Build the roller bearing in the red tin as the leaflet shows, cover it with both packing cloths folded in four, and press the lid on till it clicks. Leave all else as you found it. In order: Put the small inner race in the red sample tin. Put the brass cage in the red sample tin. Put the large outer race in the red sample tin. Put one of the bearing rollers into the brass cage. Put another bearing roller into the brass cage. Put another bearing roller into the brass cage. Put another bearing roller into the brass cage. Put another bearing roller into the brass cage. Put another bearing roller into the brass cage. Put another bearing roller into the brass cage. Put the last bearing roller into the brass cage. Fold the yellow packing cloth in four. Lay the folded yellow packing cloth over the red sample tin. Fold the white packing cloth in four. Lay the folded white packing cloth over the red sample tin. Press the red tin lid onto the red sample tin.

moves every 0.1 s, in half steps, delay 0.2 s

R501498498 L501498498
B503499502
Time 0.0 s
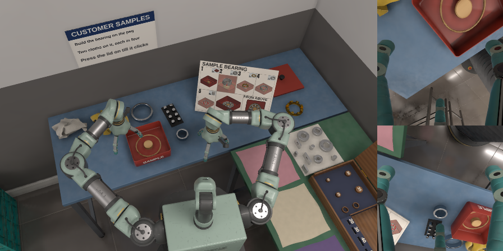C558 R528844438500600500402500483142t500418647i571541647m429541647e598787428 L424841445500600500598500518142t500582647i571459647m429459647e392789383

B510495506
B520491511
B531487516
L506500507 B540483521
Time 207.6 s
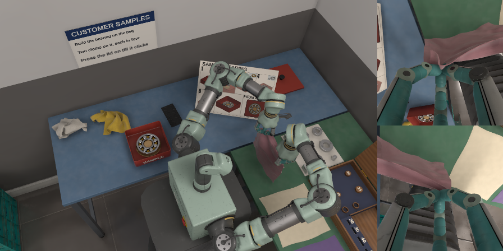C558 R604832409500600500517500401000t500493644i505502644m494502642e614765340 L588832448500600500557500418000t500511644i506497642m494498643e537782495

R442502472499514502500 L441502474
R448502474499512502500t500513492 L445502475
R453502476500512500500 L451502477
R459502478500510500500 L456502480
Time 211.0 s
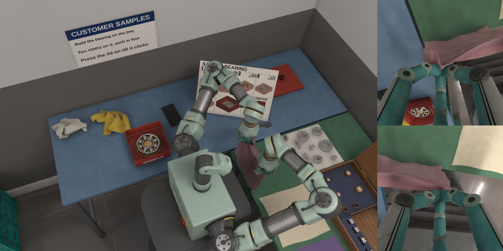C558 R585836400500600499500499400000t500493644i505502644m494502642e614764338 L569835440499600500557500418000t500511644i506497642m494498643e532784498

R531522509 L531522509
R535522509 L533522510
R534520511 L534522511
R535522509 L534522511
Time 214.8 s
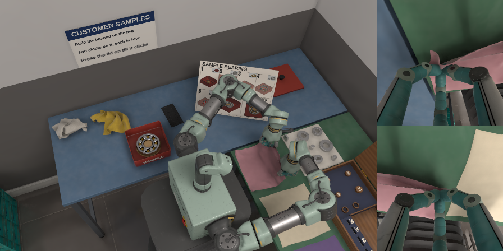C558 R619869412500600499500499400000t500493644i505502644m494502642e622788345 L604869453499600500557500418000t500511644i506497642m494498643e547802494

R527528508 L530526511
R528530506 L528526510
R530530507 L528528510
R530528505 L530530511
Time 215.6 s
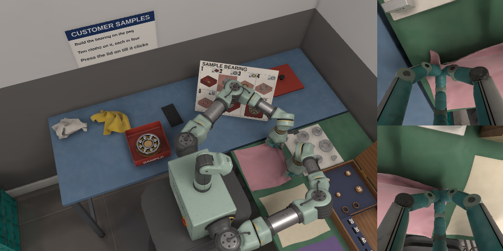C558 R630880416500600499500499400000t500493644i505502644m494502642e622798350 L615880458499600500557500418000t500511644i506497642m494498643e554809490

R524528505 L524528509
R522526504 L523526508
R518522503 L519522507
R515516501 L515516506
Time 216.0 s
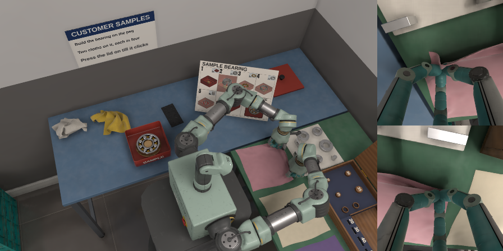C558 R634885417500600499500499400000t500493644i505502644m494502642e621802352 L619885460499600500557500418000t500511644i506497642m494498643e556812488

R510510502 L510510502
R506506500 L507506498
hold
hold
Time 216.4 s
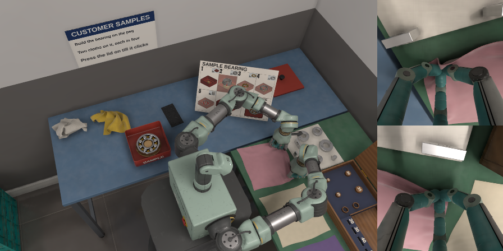C558 R637888418500600499500499400000t500493644i505503644m494502642e621805354 L622888461499600500557500418000t500511644i506497642m494498643e558814486

hold
Rt500499503i500500503m497503505
hold
Rt500501502i499499502m498502504
Rt500505500i495497500m502499502
Rt500506499i494497499m504498500
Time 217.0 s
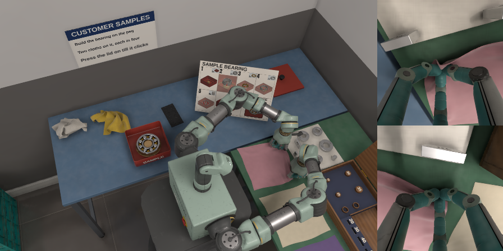C558 R637888418500600499500499400001t500491647i506504647m492504646e621806354 L622888461499600500557500418000t500511644i506497642m494498643e558814486

Rt500507499m505498500 Lt500487493i484509490m516508489
R497496497t500508498i494497498m506497499 L499496497t500492496i491505495m510504494
R497494497m507497499 Lt500504501i505497502m496496501
R499490497t500506497i495497497m506497498 L499494497t500512502i514492504m487491503
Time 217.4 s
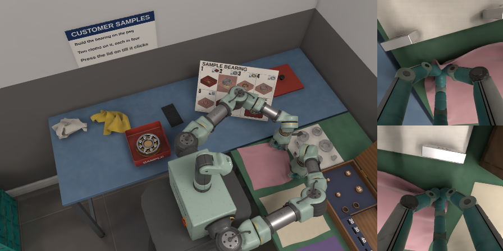C558 R637888418500600499500499400000t500493649i506503649m493504648e621805354 L622888461500600500557500418000t500511644i506497643m493498643e558814486

R500486496t500506497i493495496m505497497 Lt500510502i513492504m488492503
R499480497t500503497i496497496m503498497 L499492497t500515502i516490503m484491503
R497476497t500501497i499498497m501499497 Li512493501m489494501
R497470497t500496498i503501497m498501498 L498490499i511493500
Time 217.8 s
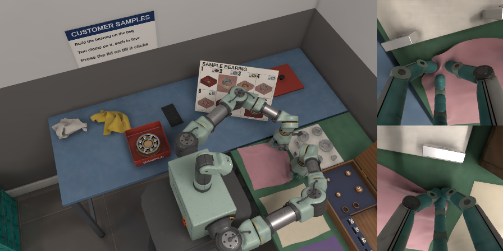C558 R637887418500600499500499400000t500493649i506504649m493504649e621805354 L623888461499600500557500418021t500520646i515492646m485491645e558814486

R497466497t500498499i502501499m499501499 L498486499i505497500m497498500
R499462497t500493499i506503499m494504499 L499478497t500502499i501499500m498499500
R499458497t500496500i504502500m496503500 L497470497
R499456497t500488500i511506500m490506500 L495460496m499499500
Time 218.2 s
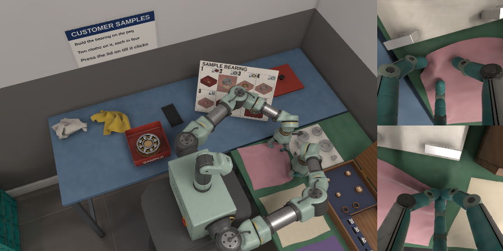C558 R637882418500600499500499400003t500490647i508505647m492505647e621801353 L622887461499600500557500418045t500530647i528484647m474485647e558813486

R499456497t500496500i505503500m496502500 L493450495t500502500i501500500m498499500
R499458497t500490500i510506500m490505500 L489442494
R497462497t500496500i504502500m496502500 L486438493t500502500i502499500
R499466497t500489500i510506500m490506500 L482440491m499499500
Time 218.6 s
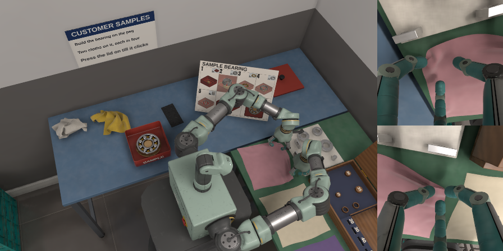C558 R637876418500600500500500400021t500481647i516509647m484509646e621797352 L622882461500600500557500418047t500531646i527484647m473484647e557810487

R499472497t500496500i504502500m496502500 L482446491m499499500
R497478497t500492500i508504500m492505500 L482456491
R497480497t500496500i504502500m496502500 L484466492
R497484497t500495500i505503500m495503500 L488474493
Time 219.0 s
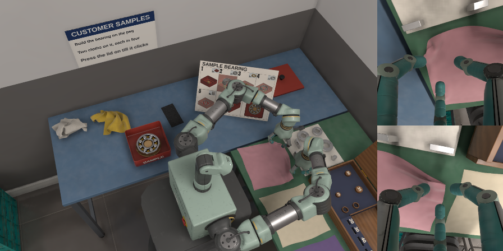C558 R637870418500600499500499400039t500472647i524514647m476514646e620793352 L619871460500600500557500418051t500533646i529483647m471483647e555803488

R499488497 L491482495
hold
hold
hold
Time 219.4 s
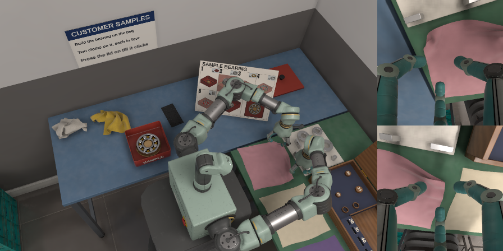C558 R637868418500600499500499400051t500467647i529517647m471517646e620792352 L618867459500600500557500418051t500533646i529483647m471483647e554801489

R497498497500496500500t500499500 L498498499t500501500i501499500m499499500
R492500497500494500500t500496500i503502500m497502500 L497500501t500504500i503498500m497498500
R487502500501486503500 L493502506502500501500
R484506503501482503500t500497500i503502500m497502500 L492504510t500504500i503498500m497498500
R479508505500472504500t500496500i504502500m496502500 L489506513504500501500t500504500i504498500m496498500
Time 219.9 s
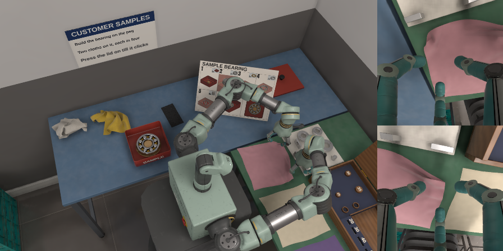C558 R637868418500600499502499400055t500464647i531518647m469518646e620792352 L618867459499600500557500418055t500536646i531482647m469482647e554801489

R475512505500468504500i503502500 L488510515t500504500i504498500
R469512508500462504500t500493500i506503500m494503500 L487514519503500503500t500507500i506496500m494497500
R469514510500458504500t500497500i503502500m497502500 L485516524505500504500t500504500i504498500m496498500
R467514509502456505500t500492500i507504500m493504500 L481518527505500504500t500510500i509495500m491495500
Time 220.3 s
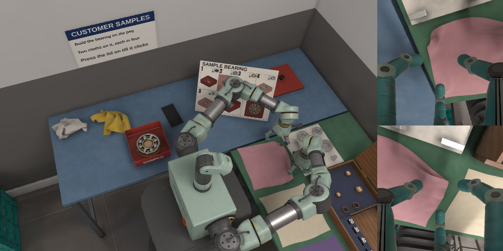C558 R634870420498600499518500402064t500460647i535520647m465520646e620794353 L616869462499600501557502418065t500541646i535480647m465480647e552802490

R467514509502456505500t500497500i503502500m497502500 L480520531508500503500t500503500i504498500m496498500
R467514507502456505500t500491500i508505500m492505500 L479522533506500502500t500510500i509495500m491495500
R467514509500456504500t500497500i503502500m497502500 L479524533508500503500t500503500i503498500m497498500
R469514510500456504500t500490500i509505500m491505500 L478528530507498505500t500511500i509494500m490494500
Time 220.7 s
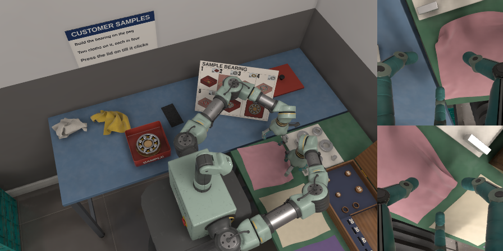C558 R628873422495600499542501409077t500453647i540523647m460523646e619795355 L613873467497600504557505418080t500548646i542476647m458476647e550803492

R469512510500458504500t500496500i503502500m496502500 L479530527t500511500i510494500m490494500
R473512509502458505500t500490500i509505500m491505500 L487534519
R476514506502460505500t500496500i504502500m496502500 L491534512502500501500
R476524506500466504500t500493500i506504500m494504500 L494532504t500501500
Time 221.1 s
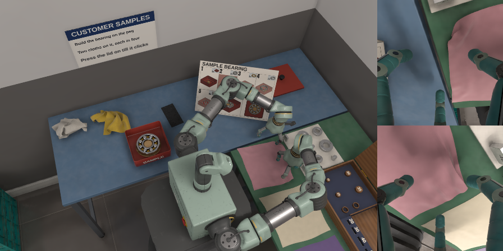C558 R623875424493600498563503422094t500445647i547527647m453527647e618797358 L610878473494600507558509419105t500561647i552470647m448470647e548805493

R479534505500478504500 L496528500
R484542503499488502500 L498524499
R492540499 L499518497
R497532497 L499512497
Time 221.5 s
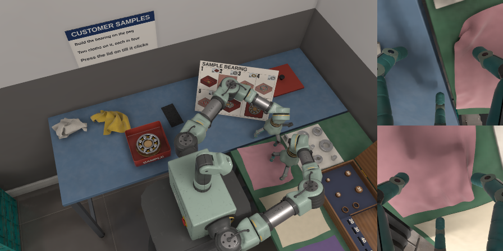C558 R620879425491600497576505435107t500438647i553531647m447531647e617799359 L609883474494600508558510419110t500563646i554468647m446469647e548808494

R499522497 L499506497
R499512497 L499502497
hold
Ri500499500
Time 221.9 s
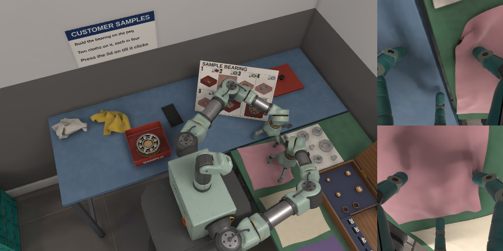C558 R619886425491599496577505436110t500437647i554532647m446532647e617804361 L609886474494600508558510419110t500563646i554468647m445469647e548810493

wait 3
R497498497
R493498495 L499498497
R491500497i500500499 L499500497
R491500497 L499502497
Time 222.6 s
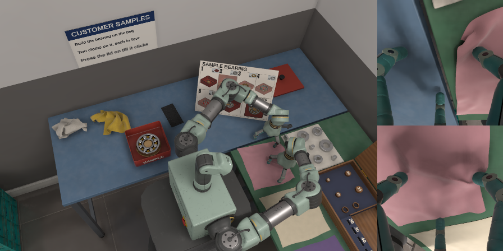C558 R619886425491599496577505436110t500437647i555531647m446532647e617804361 L609886474494600508558510419110t500563646i554468647m445469647e548810493

R492502497 L499502497
L498502499
R495502496i500500501 L496502499
R497502497
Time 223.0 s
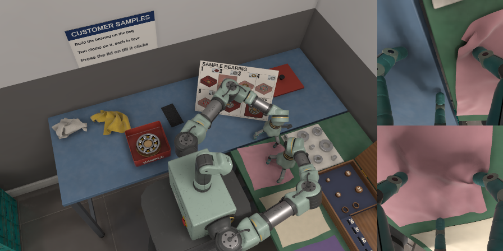C558 R618887425491599496577505436110t500437647i555532646m446532647e617804361 L609887474494600508558510419110t500563646i554468647m445469647e549810493

Ri499499501
Ri498498501 L499502497
L498502495
L495502492
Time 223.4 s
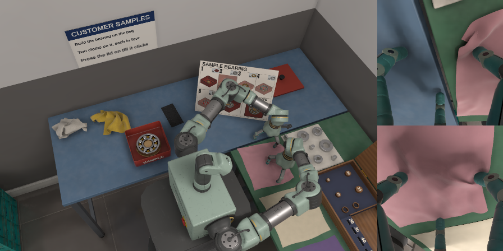C558 R618887425491600497577505436110t500437647i555533646m446532647e617804361 L609887474495600507558509419110t500563646i554468647m445469647e548810493

R501500496i498498501 L492502486
R503500497 L488502481
R508502496i498497501 L486502475
R508502496 L485502471t500502501
R510502495i500499500 L484502468
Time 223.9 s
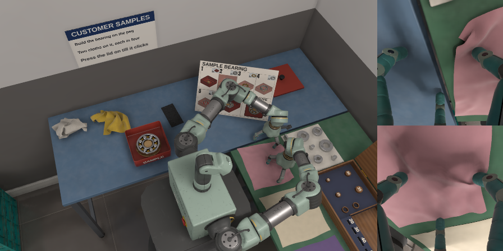C558 R618887425491600497577505436109t500437647i553531647m446532647e617804361 L608887472495600508558509419109t500562646i554468647m445469647e548810494

R510502495i502500500 L484504468
R512502496i503501500 L484504468t500503500
R512502496i504503500 L485504471
R512502496i506505500 L488504476t500504500
